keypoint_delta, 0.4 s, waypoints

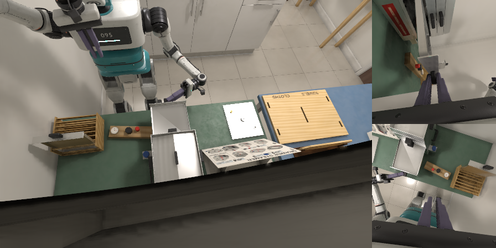R -305 556 520, 6 100 -7, -95 3 -32, 12. L -33 916 531, -78 -1 -63, 0 -100 3, 14. Base. Camera 1056, 7 92 39, 100 -8 0

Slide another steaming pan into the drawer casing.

R500500500 L528506346497512503497484503 B500500500
